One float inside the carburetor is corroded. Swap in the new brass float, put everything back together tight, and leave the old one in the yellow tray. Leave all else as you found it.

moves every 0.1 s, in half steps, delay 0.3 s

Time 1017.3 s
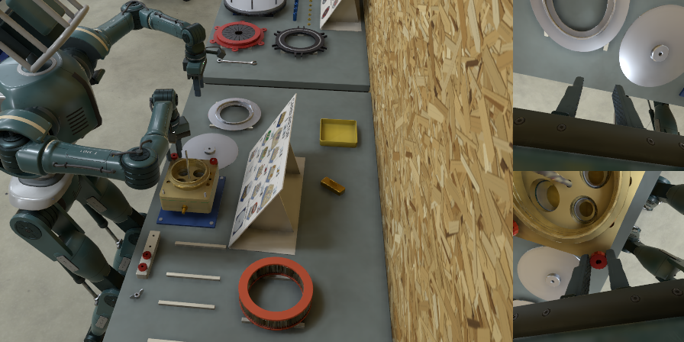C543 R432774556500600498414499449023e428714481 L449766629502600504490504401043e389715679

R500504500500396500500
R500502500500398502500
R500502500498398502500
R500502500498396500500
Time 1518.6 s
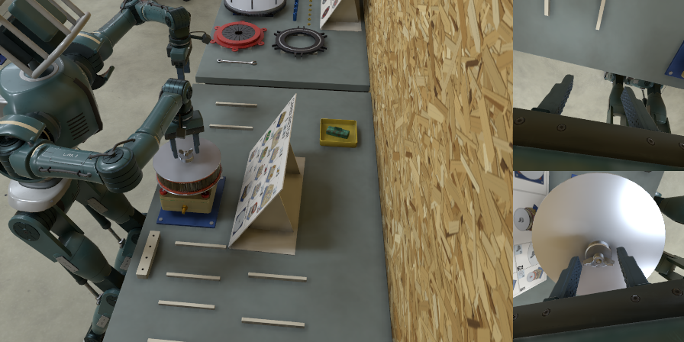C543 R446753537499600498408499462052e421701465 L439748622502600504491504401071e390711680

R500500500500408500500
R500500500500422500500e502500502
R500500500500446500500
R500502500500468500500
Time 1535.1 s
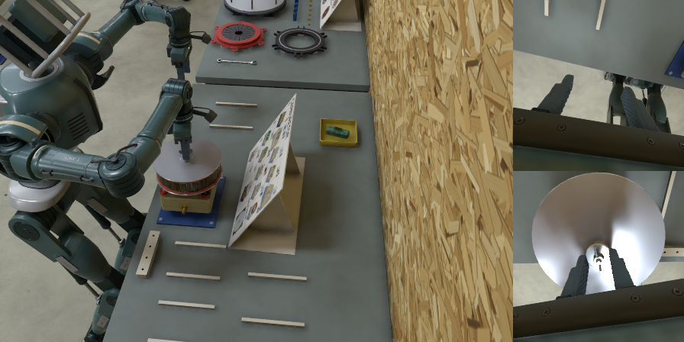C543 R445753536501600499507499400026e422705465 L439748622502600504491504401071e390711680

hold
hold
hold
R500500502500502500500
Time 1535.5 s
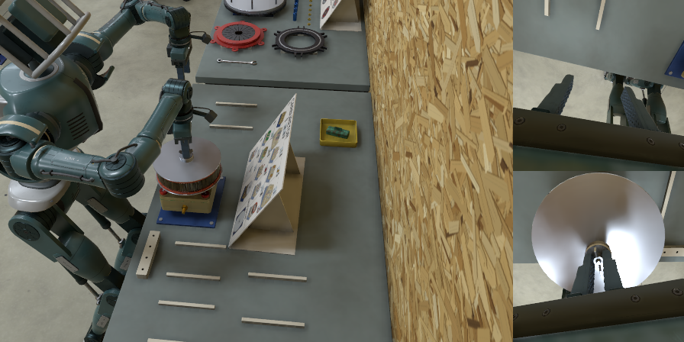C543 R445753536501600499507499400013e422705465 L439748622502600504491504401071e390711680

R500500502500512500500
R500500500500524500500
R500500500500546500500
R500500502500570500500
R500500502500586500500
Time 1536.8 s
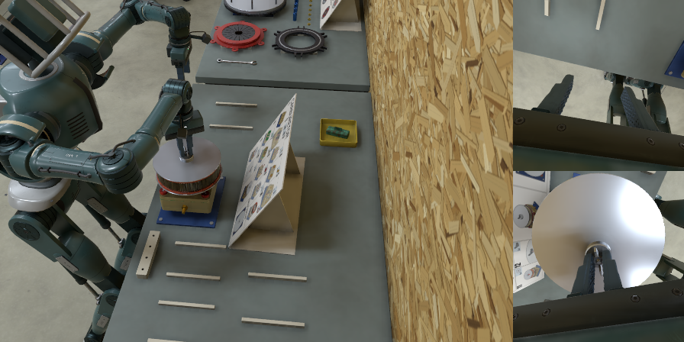C543 R446753537499600499403499477013e421702465 L439748622502600504491504401071e390711680

R500500502500602500500
R500500502500602500500
R502500502500602500500e498482502
R502500502500602500500
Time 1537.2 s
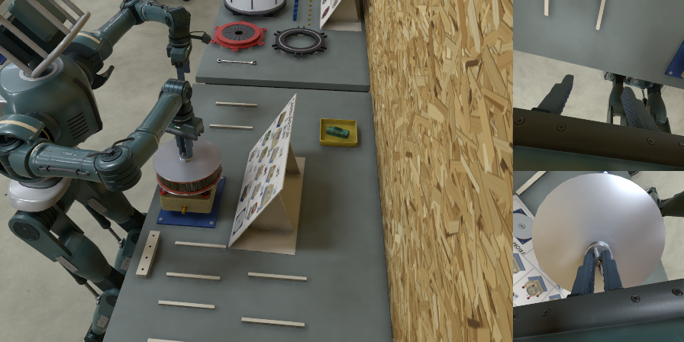C543 R446753536498600500415499553013e421700465 L439748622502600504491504401071e390711680

R502500502500602500500
R502500502500602500500
R502500502500604500500
R502500502500604500500
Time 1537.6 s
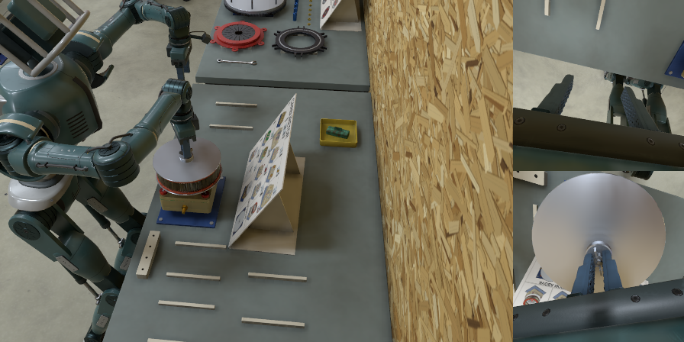C543 R447753536499600501477499597013e420696465 L439748622502600504491504401071e390710680

R502500502500602500500
R502500502500602500500e495478505
R502500502500602500500
R502500502500592500500
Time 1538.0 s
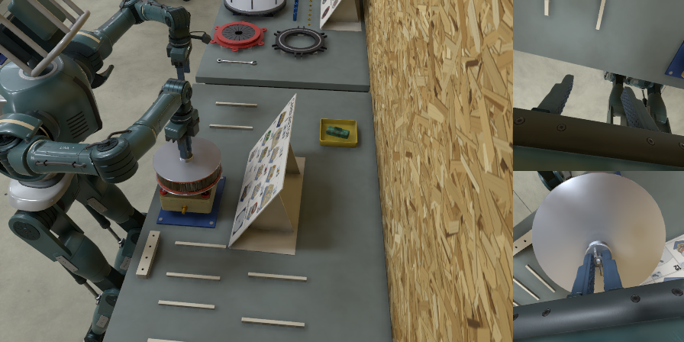C543 R447753535499600502552499585013e420694465 L439748622502600504491504401071e390710680

R502498502500578500500
R502498502500556500500
R502498502500534500500
R500498502500516500500
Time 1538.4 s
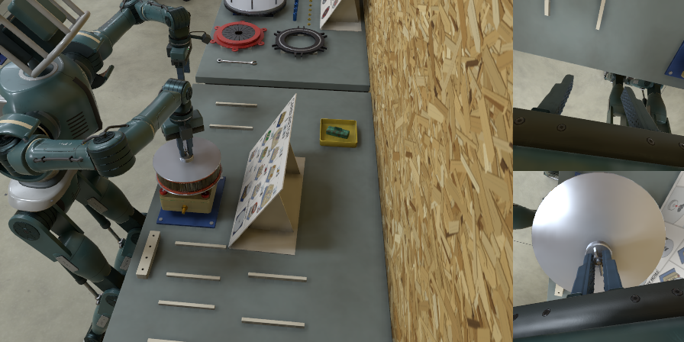C543 R446753535501600502596499529013e419690466 L439748622502600504491504401071e390710680

hold
hold
R502498500500500500539
hold
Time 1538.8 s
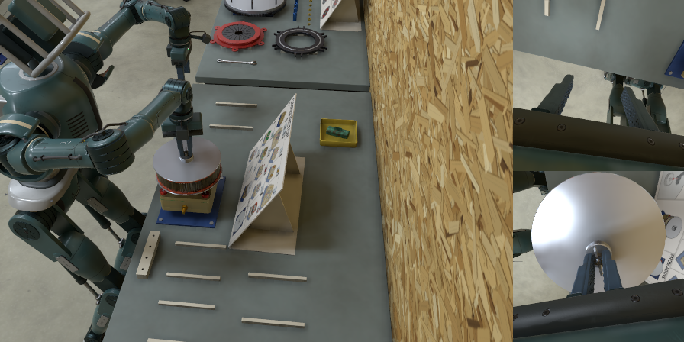C543 R446753535501600501600499506013e418689466 L439748622502600504491504401071e390710680

hold
hold
R498502500
hold
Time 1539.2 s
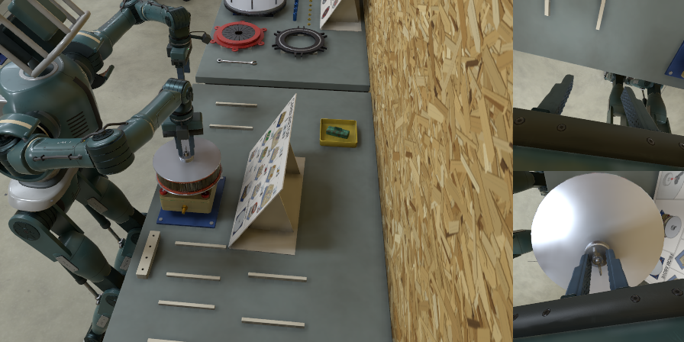C543 R446752535501600501600499506027e418689466 L439748622502600504491504401071e390710680

hold
R500500500
hold
hold
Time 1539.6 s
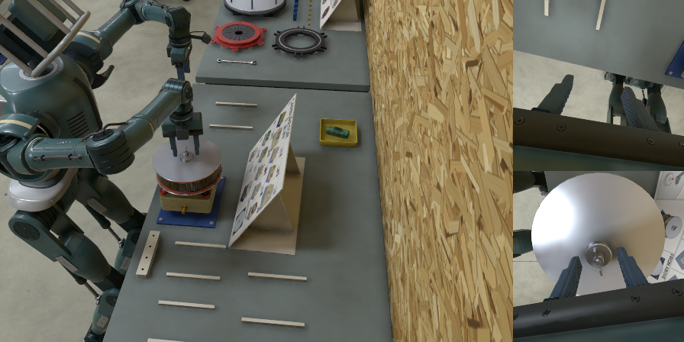C543 R446753535501600501600499506052e418689466 L439748622502600504491504401071e390710680

R500498500500498500500
R500498500500488500500
R500498500500474500500
R500500500500454500500
R500500500500432500500
R500500500500414500500
R500500500500404498500
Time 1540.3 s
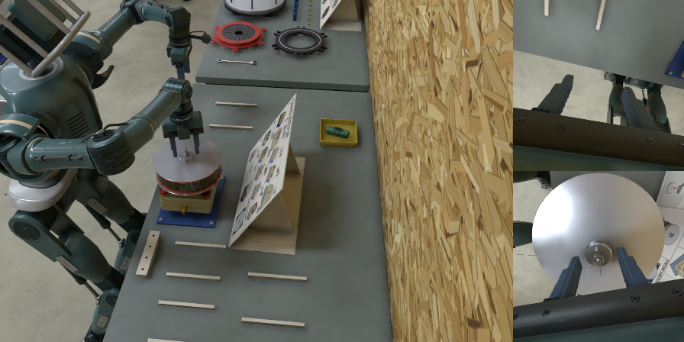C543 R446752535501600501598499521052e418689466 L439748622502600504491504401071e390710680

R500500500500400500500
R500500500500398500500
R502500500500396500500
R500500500500396500500
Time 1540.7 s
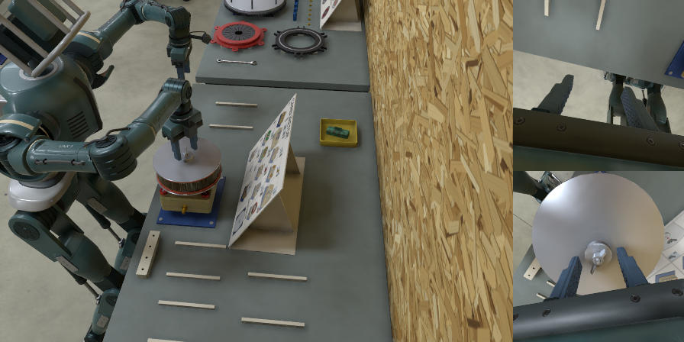C543 R447752535500600502564499577052e419692466 L439748622502600504491504401071e390710680

R500500500500398500500e502508498
R500500500500398500500
R500500500500398500500
R500502500500398500500
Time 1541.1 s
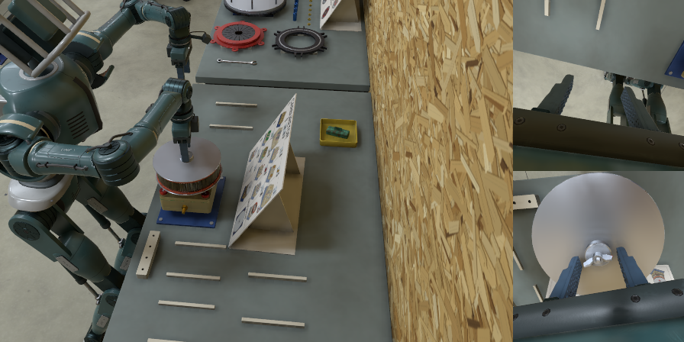C543 R447752536499600501480499598052e420696465 L439748622502600504491504401071e390710680

R500500500500398500500
R500500500500398500500
R500500500500398500500
R500500500500398500500
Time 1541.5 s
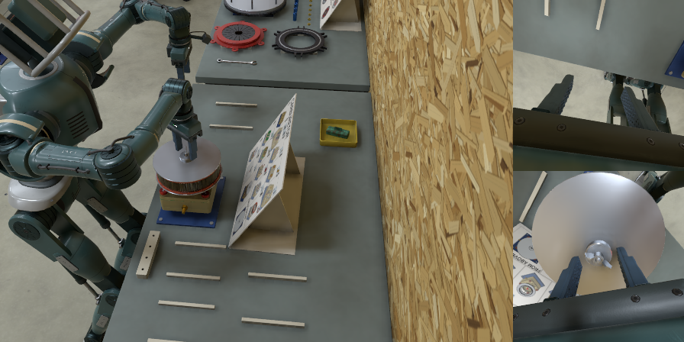C543 R447752537498600500422499563052e421698465 L439748622502600504491504401071e390710680

R500500500500398500500
R500500500500398500500
R500500500500398500500e500504500
R500500500500398500500
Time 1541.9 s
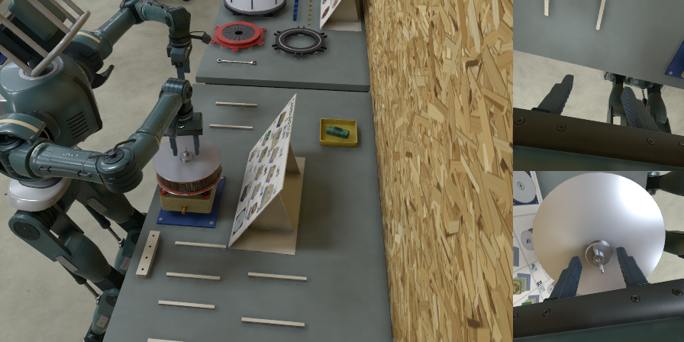C543 R446752537499600499401499490052e421701465 L439748622502600504491504401071e390710680

R500500500500398500500
R500500500500400500500
R500500500500408500500
R500500500500420500500
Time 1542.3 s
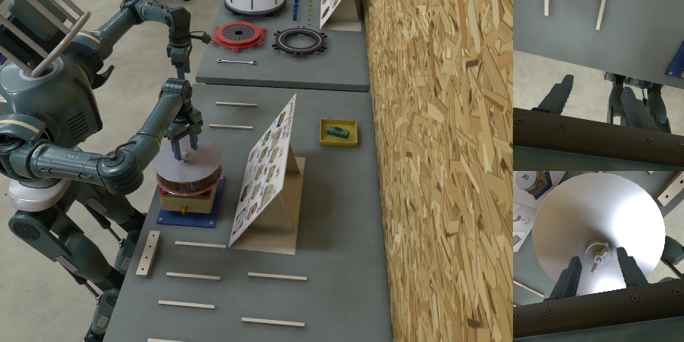C543 R445752536500600498436499423052e421703465 L439748622502600504491504401071e390710680

R500500500498444500500
R500500500498466500500
R500500500500484500500
hold
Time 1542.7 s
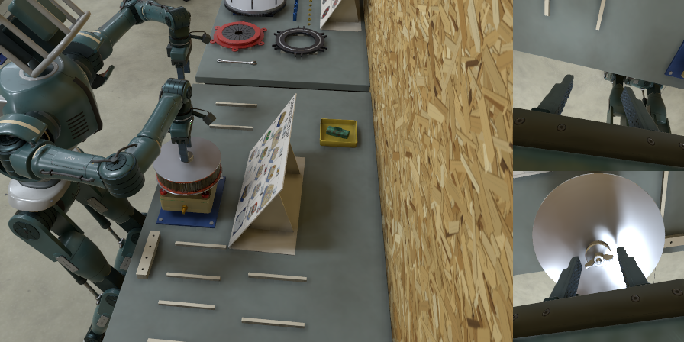C543 R445752536501600499496499400052e422705465 L439748622502600504491504401071e390710680

hold
R500500500500502500460
R500500500500500500460
R500500500500500500460
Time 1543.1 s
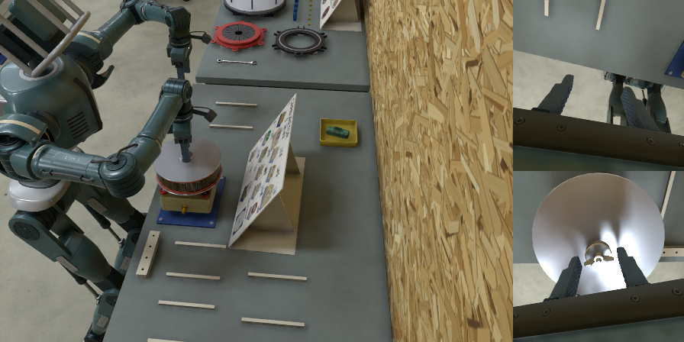C543 R445752536501600499507499400052e422705465 L439748622502600504491504401071e390710680

R500500500500500500460
R500500500500502500490
R500500500500512500490
R500500500500526500490
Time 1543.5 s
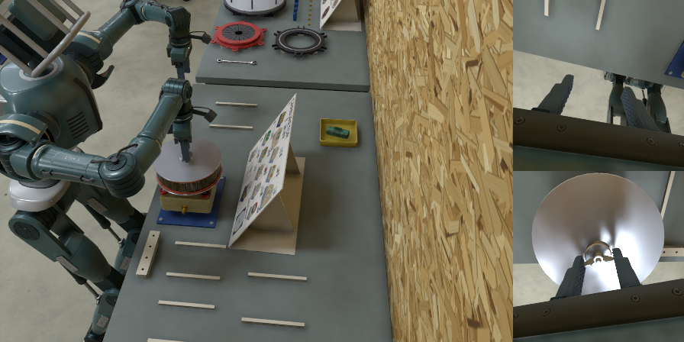C543 R445752536501600499507499400040e422705465 L439748622502600504491504401071e390710680

R500500502500548500500
R500500502500570500500
R500500502500588500500e498488500
R500500502500598500500
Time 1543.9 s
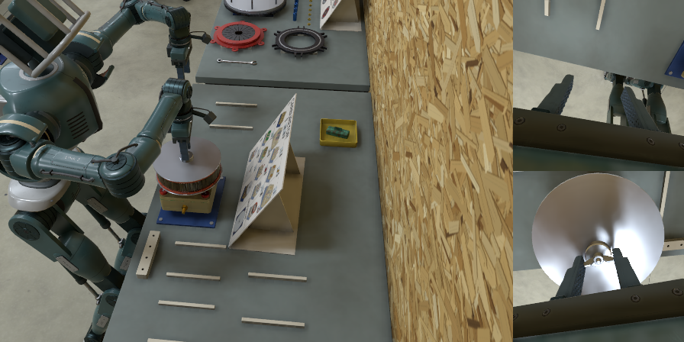C543 R445752536501600498492499400040e422705465 L439748622502600504491504401071e390710680

R500500502500602500500
R500500502500604500500
R500500502500606500500
R500500502500606500500
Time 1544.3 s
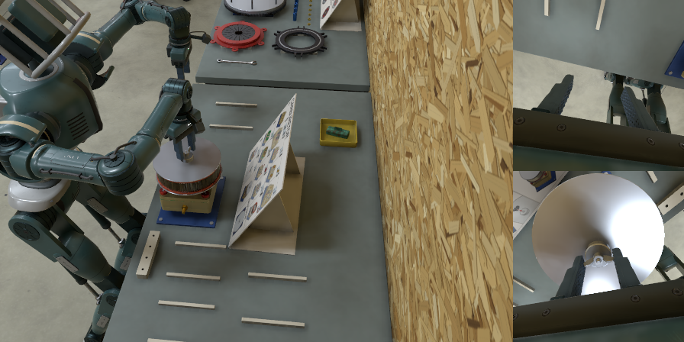C543 R445752536500600498431498428040e421703465 L439748622502600504491504401071e390711680

R500500502500604500500
R500500502500604500500e498484498
R500500502500604500500
R500500502500604500500
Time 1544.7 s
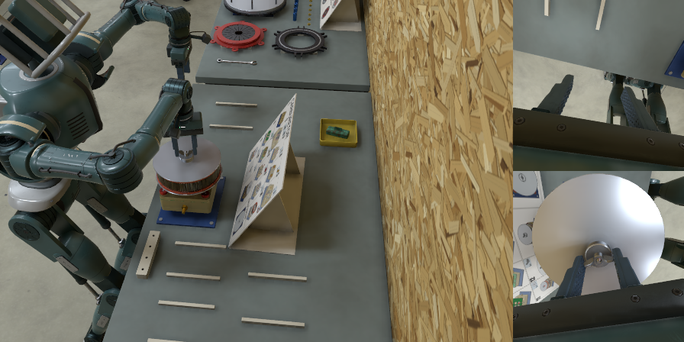C543 R446752537498600499400498500040e421702465 L439748622502600504491504401071e390711680

R500500502500604500500
R500500502500604498500
R502500502500594498500
R502498502500580500500
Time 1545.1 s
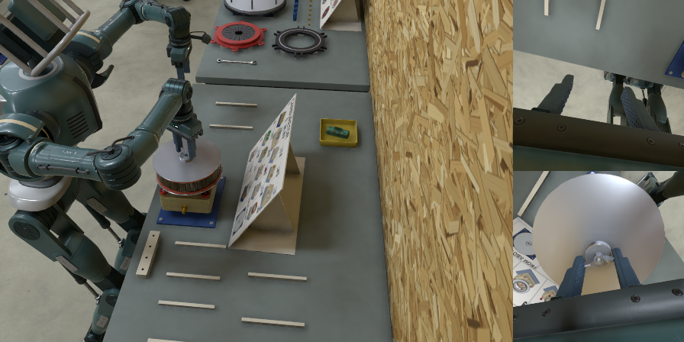C543 R446752536498600500430498572040e421699465 L439748622502600504491504401071e390710680

R502500502500558500500e496486502
R502500502500534498500
R502500502500516498500
hold
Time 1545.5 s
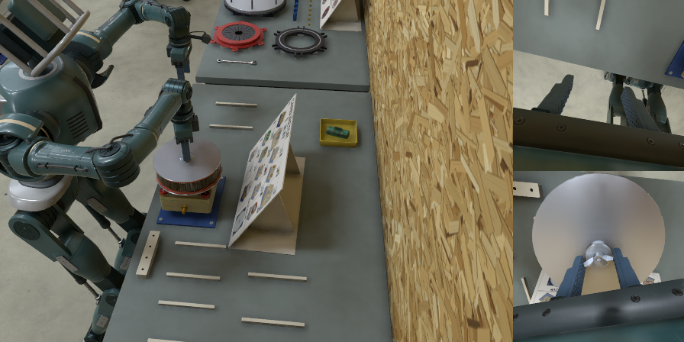C543 R447752536498600501489499599040e420697465 L439748622502600504491504401071e390710680

R502500502500500500500
hold
R502500502500500500500
R502500502500504500500
R502500502500512500500
R502500502500522500500
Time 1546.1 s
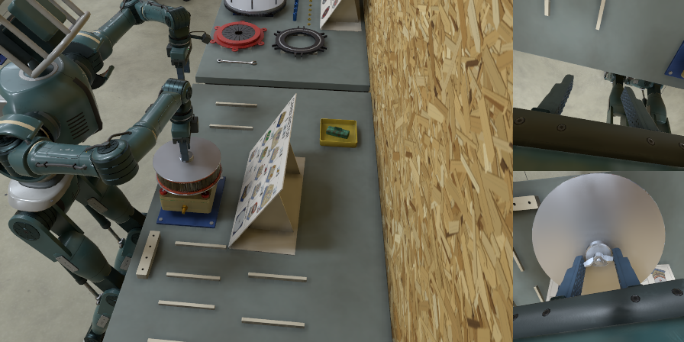C543 R447752536499600501501499600040e420695465 L439748622502600504491504401071e390711680

R502500502500530500500
R502500502500534500500
R502500502500534500500
R502500502500526500500
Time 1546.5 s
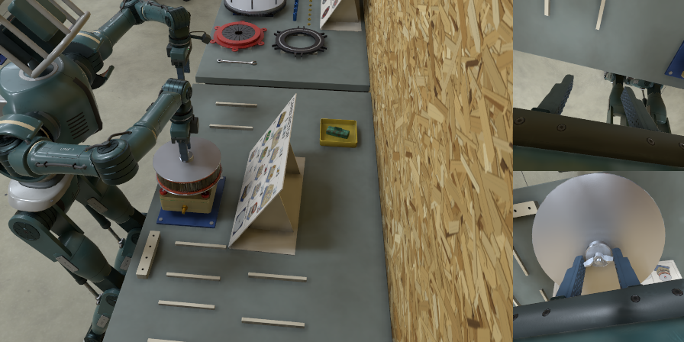C543 R447752536499600502510499599040e420695465 L439748622502600504491504401071e390711680

R502500502500516500500
R502500502500508498500
hold
hold
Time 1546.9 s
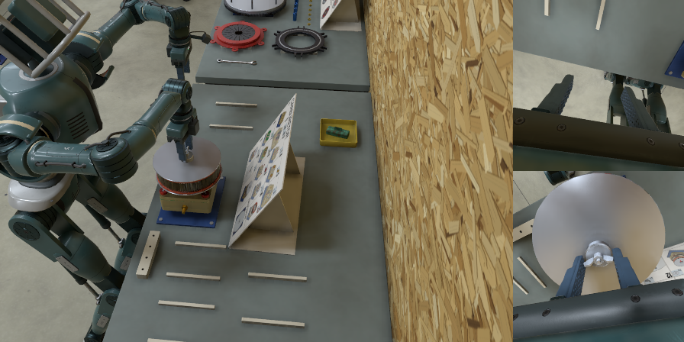C543 R447752535499600502534499594040e420694465 L439748622502600504491504401071e390711680

R502500502500504500500
R502500502500512500500
R502500502500522500500
R502500502500530500500
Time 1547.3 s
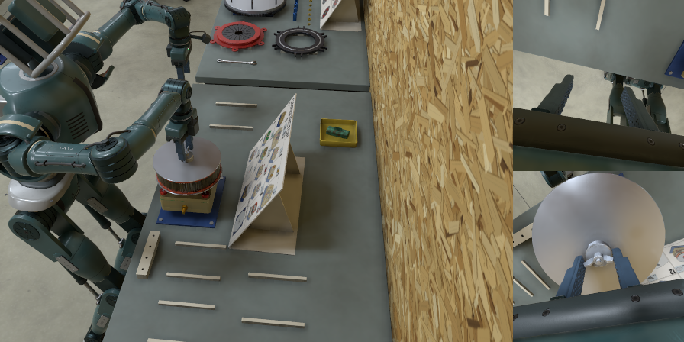C543 R447752535500600502537499593040e420694465 L439748622502600504491504401071e390711680

R502500502500534500500
R502498502500534500500
R502498502500526500500
R502498502500516500500
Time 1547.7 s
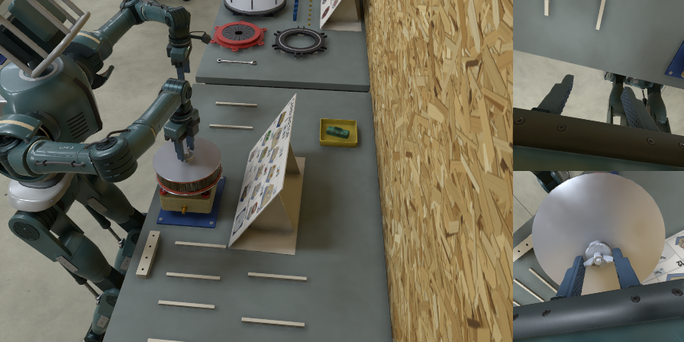C543 R447752535500600502552499586040e419693465 L439748622502600504491504401071e390711680

R502498502500508500500
hold
hold
R502500502500504500500
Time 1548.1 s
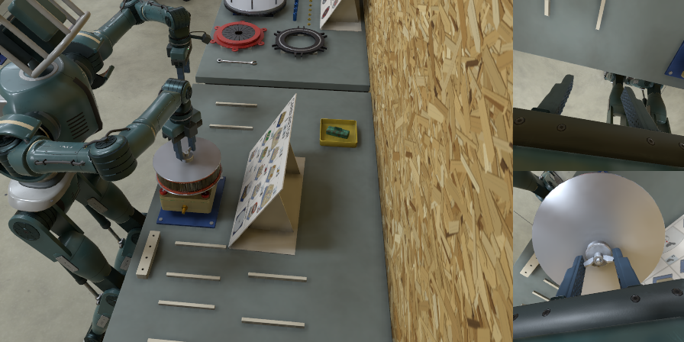C543 R447753535500600502568499574040e419692466 L439748622502600504491504401071e390711680

R502500502500510500500
R502498502500522500500
R502498502500532500500
R502498502500536500500
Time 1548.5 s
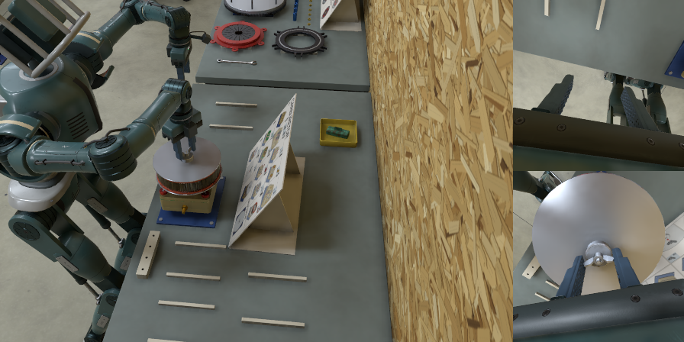C543 R447753535500600502570499571040e419692466 L439748622502600504491504401071e390710680

R502500502500534500500
R502500502500524500500
R502500500500514500500
R502500500500508500500
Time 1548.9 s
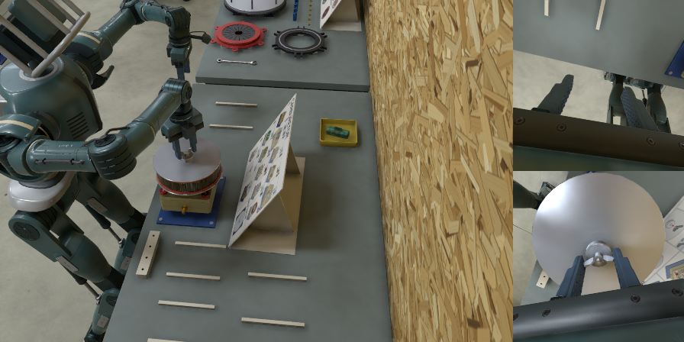C543 R446753535500600502584499554040e419691466 L439748622502600504491504401071e390711680

hold
hold
R502500500500504500500
R502500500500512500500
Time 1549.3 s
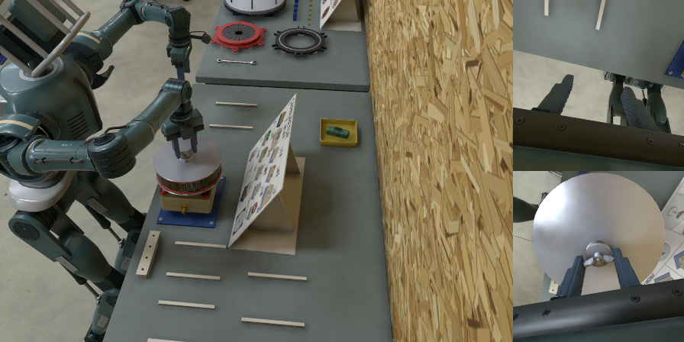C543 R446753535501600502590499543040e419691466 L439748622502600504491504401071e390711680

R502500500500522500500
R502500500500530500500
R502498500500536500500
R502498500500534500500
